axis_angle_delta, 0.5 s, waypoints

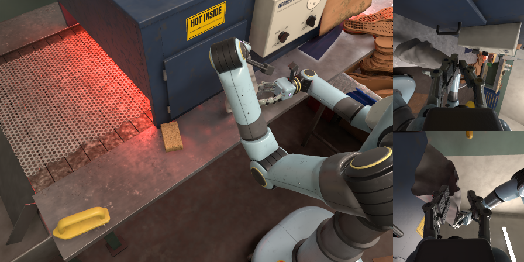R 485 15 137, 16 98 11, -99 16 2, 36. L 531 61 323, 40 -69 -60, 11 -61 78, 1. Camera 38 615 934, 47 -36 -81, -61 -79 0

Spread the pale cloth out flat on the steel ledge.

right position: 0.0 0.4 0.0; rotation: -0.33 0.48 0.82 0.5; gripper: 0.8
left position: 0.0 0.0 0.0; gripper: 0.0
